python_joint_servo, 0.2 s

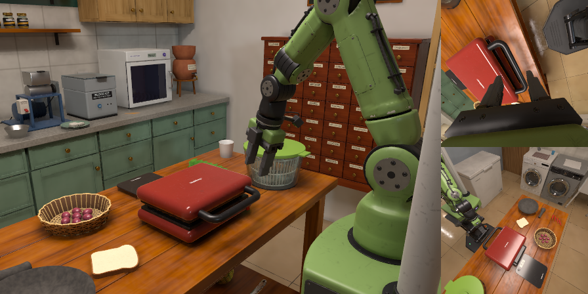R joints 0 20 -19 125 -9 21 -86, 386 -82 215, 26 -4 -97, -93 28 -26, 50. Torso joints 330. Camera -120 688 559, 61 -74 -30, -77 -64 0
arm.servo_j([0.003, 0.344, -0.325, 2.185, -0.161, 0.360, -1.503])
arm.gripper.move(0.050)
torso.move(0.330)

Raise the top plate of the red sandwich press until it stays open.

arm.servo_j([0.010, 0.460, -0.305, 2.212, -0.195, 0.197, -1.645])
